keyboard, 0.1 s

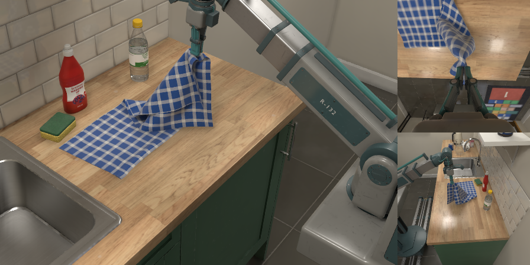R 22 695 1228, -6 100 4, 55 0 83, 2. Base. Camera 1124, 2 63 78, 100 -4 0

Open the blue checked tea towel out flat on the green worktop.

> d12 f4 w18 q3 l1 z2
